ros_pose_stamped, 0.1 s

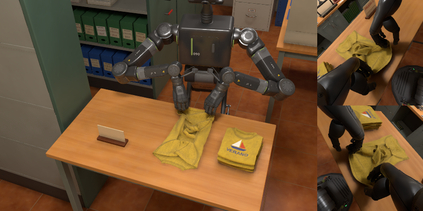R 278 -75 58, -32 4 -95, 90 33 -29, 23, tips 15 28 124, 21 66 125, 4 66 125, -13 66 122, -28 68 110. L 289 70 59, -25 1 -97, -78 58 21, 23, tips 15 -28 124, 21 -66 126, 4 -66 125, -13 -66 121, -28 -69 109. Base. Camera 1717 157 1260, -75 -20 -64, -22 98 -5
right_pose: {position: {x: 0.2778, y: -0.0749, z: 0.0582}, orientation: {x: -0.573, y: -0.803, z: 0.078, w: 0.143}}
right_gripper: {position: 0.0229}
right_thumb: {thumb_x: 0.0153, thumb_y: 0.0280, thumb_z: 0.1244}
right_index: {index_x: 0.0207, index_y: 0.0661, index_z: 0.1254}
right_middle: {middle_x: 0.0038, middle_y: 0.0659, middle_z: 0.1254}
right_ring: {ring_x: -0.0128, ring_y: 0.0664, ring_z: 0.1218}
right_little: {little_x: -0.0281, little_y: 0.0679, little_z: 0.1096}
left_pose: {position: {x: 0.2888, y: 0.0699, z: 0.0594}, orientation: {x: 0.452, y: -0.883, z: -0.064, w: 0.111}}
left_gripper: {position: 0.0233}
left_thumb: {thumb_x: 0.0152, thumb_y: -0.0275, thumb_z: 0.1244}
left_index: {index_x: 0.0208, index_y: -0.0657, index_z: 0.1257}
left_middle: {middle_x: 0.0040, middle_y: -0.0659, middle_z: 0.1254}
left_ring: {ring_x: -0.0125, ring_y: -0.0661, ring_z: 0.1215}
left_little: {little_x: -0.0279, little_y: -0.0687, little_z: 0.1093}
base: {forward: 0.0000, left: 0.0000, turn_left: 0.000}

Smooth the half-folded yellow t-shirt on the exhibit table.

right_pose: {position: {x: 0.2802, y: -0.0775, z: 0.0612}, orientation: {x: -0.572, y: -0.805, z: 0.075, w: 0.140}}
right_gripper: {position: 0.0242}
right_thumb: {thumb_x: 0.0152, thumb_y: 0.0261, thumb_z: 0.1244}
right_index: {index_x: 0.0207, index_y: 0.0681, index_z: 0.1254}
right_middle: {middle_x: 0.0038, middle_y: 0.0678, middle_z: 0.1254}
right_ring: {ring_x: -0.0128, ring_y: 0.0684, ring_z: 0.1219}
right_little: {little_x: -0.0276, little_y: 0.0699, little_z: 0.1096}
left_pose: {position: {x: 0.2917, y: 0.0703, z: 0.0628}, orientation: {x: 0.450, y: -0.884, z: -0.062, w: 0.110}}
left_gripper: {position: 0.0242}
left_thumb: {thumb_x: 0.0152, thumb_y: -0.0261, thumb_z: 0.1244}
left_index: {index_x: 0.0208, index_y: -0.0672, index_z: 0.1257}
left_middle: {middle_x: 0.0041, middle_y: -0.0673, middle_z: 0.1253}
left_ring: {ring_x: -0.0125, ring_y: -0.0676, ring_z: 0.1215}
left_little: {little_x: -0.0279, little_y: -0.0702, little_z: 0.1093}
